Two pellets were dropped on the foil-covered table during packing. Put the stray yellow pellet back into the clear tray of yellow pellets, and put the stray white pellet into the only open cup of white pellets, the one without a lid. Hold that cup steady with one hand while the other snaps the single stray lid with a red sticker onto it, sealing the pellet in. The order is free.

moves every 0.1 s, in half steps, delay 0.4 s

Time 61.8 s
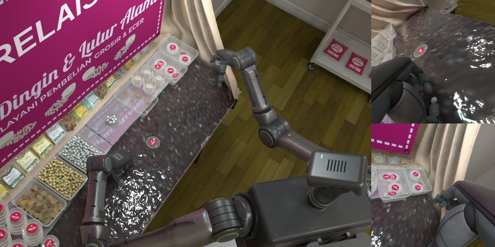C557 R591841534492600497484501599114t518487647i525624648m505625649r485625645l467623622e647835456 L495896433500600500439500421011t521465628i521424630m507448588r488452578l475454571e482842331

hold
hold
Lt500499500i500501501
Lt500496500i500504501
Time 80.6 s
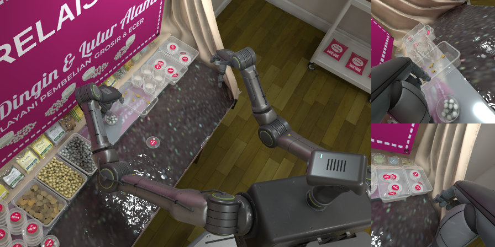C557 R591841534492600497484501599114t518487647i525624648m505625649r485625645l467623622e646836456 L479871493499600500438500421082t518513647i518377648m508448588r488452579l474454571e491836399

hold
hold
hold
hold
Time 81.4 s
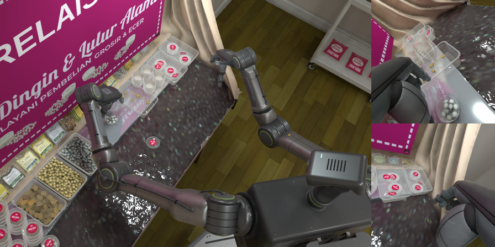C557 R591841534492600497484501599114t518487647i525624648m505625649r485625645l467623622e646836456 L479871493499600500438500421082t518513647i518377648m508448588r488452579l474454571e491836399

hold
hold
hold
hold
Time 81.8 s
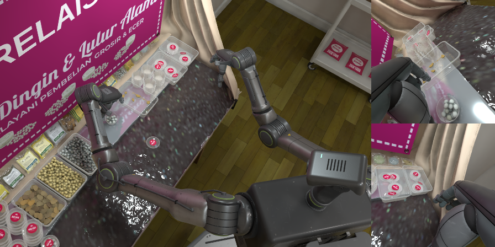C557 R591841534492600497484501599114t518487647i525624648m505625649r485625645l467623622e646836456 L479871493499600500438500421082t518513647i518377648m508448588r488452579l474454571e491836399

hold
hold
hold
hold
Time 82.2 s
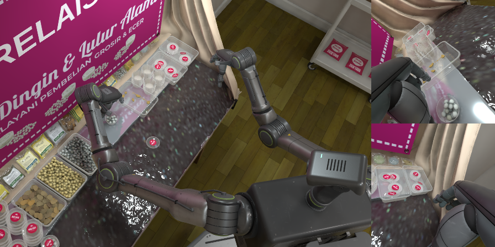C557 R591841534492600497484501599114t518487647i525624648m505625649r485625645l467623622e646836456 L479871493499600500438500421082t518513647i518377648m508448588r488452579l474454571e491836399

hold
hold
hold
hold
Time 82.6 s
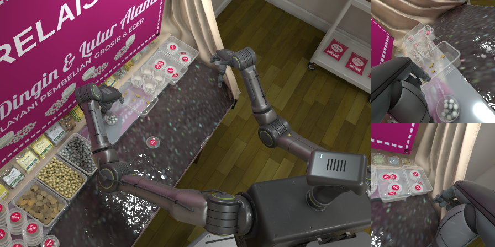C557 R591841534492600497484501599114t518487647i525624648m505625649r485625645l467623622e646836456 L479871493499600500438500421082t518513647i518377648m508448588r488452579l474454571e491836399

hold
hold
hold
hold
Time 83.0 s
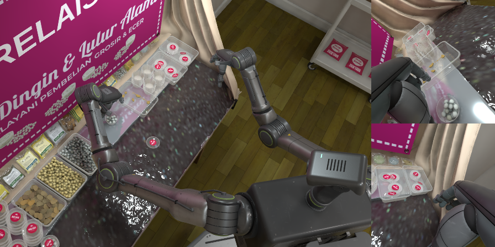C557 R591841534492600497484501599114t518487647i525624648m505625649r485625645l467623622e646836456 L479871493499600500438500421082t518513647i518377648m508448588r488452579l474454571e491836399

hold
hold
hold
hold
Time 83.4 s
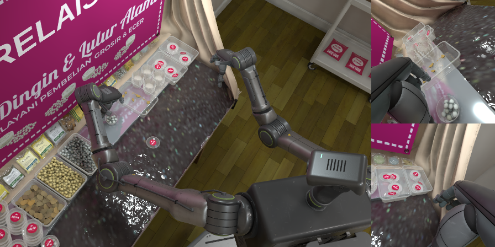C557 R591841534492600497484501599114t518487647i525624648m505625649r485625645l467623622e646836456 L479871493499600500438500421082t518513647i518377648m508448588r488452579l474454571e491836399

hold
hold
hold
hold
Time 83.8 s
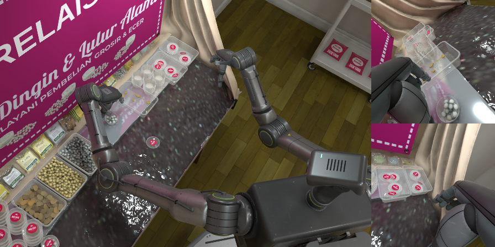C557 R591841534492600497484501599114t518487647i525624648m505625649r485625645l467623622e646836456 L479871493499600500438500421082t518513647i518377648m508448588r488452579l474454571e491836399

hold
L503498497499500498500t500492501i500504501
L502500495t500488501i500507501
L502502495t500486501i500510501
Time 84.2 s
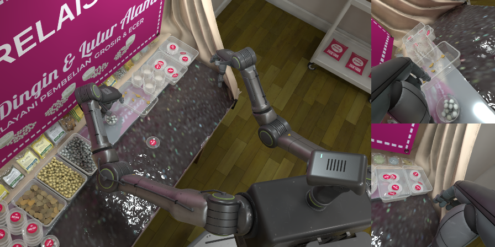C557 R591841534492600497484501599114t518487647i525624648m505625649r485625645l467623622e646836456 L479871493499600500438500421082t518513647i518377648m508448588r488452579l474454571e491836399

L501502493t500488500i500508499
L501504493t500489500
L501504493t500489500i500505499
L502504495t500493500i500507500
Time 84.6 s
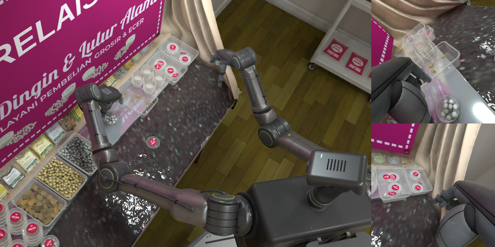C557 R591841534492600497484501599114t518487647i525624648m505625649r485625645l467623622e646836456 L479871493500600500438500421069t518503648i518385651m508448588r488452579l474454571e490836399

L502506495t500495500i500510500
L503508497t500496500i500510500
L503510497i500505500
L503514497t500499500i500501500
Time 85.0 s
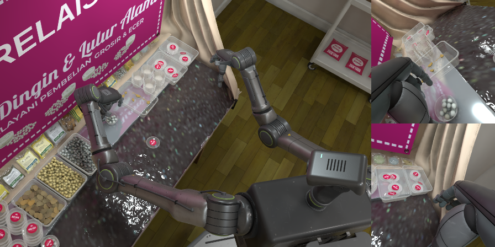C557 R591841534492600497484501599114t518487647i525624648m505625649r485625645l467623622e646836456 L479872492500600499438500421051t518490648i518393649m508448588r488452579l474454571e490836398

L503520497t500497500i500503500m500500498r500499498l501500498
L503526497t500499500i500501500m500500501r500499500l501500500
L502530499t500498500i500503500m499500500r500500499
L502532499t500501500i499500500m500500501r500500501l500500501
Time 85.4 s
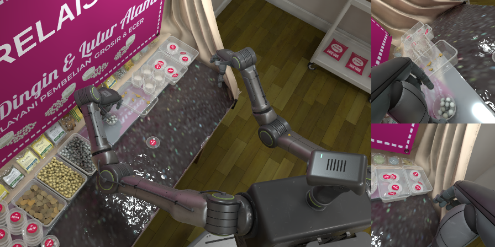C557 R591841534492600497484501599114t518487647i525624648m505625649r485625645l467623622e646836456 L479874492500600499438500421042t518485648i518403649m508448588r488452579l474454571e491837398

L502530499i500499500
L503526497i500499500
L503518497
L503510497
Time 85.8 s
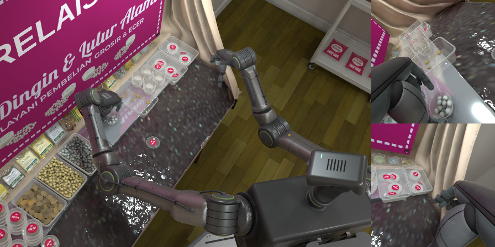C557 R591841534492600497484501599114t518487647i525624648m505625649r485625645l467623622e646836456 L479878492501600499438500421039t518484648i518405649m507448588r488452578l475454571e492839398

hold
Lt500499500
hold
hold
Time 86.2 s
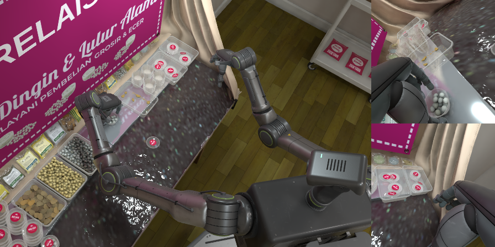C557 R591841534492600497484501599114t518487647i525624648m505625649r485625645l467623622e646836456 L479883492501600499438500421041t518485648i518404649m508448588r488452579l474454571e493841398

hold
hold
hold
hold
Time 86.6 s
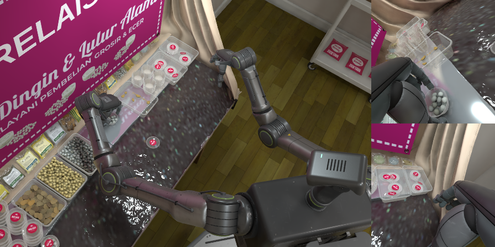C557 R591841534492600497484501599114t518487647i525624648m505625649r485625645l467623622e646836456 L479883492500600499438500421040t518484648i518404649m508448588r488452579l474454571e493841398

Lt500496500i500504500
Lt500495500i500505500
Li500505500
Lt500496500i500505500
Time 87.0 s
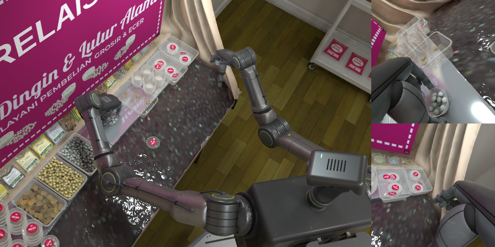C557 R591841534492600497484501599114t518487647i525624648m505625649r485625645l467623622e646836456 L479883492500600499438500421040t518484648i518404649m508448588r488452579l474454571e493841398

Lt500501500i500505500
Lt500498500i500502500m500500499r500500499l500500499
Lm500500498r500500497l500500498
Lt500495500i500502500m500500497l501499497
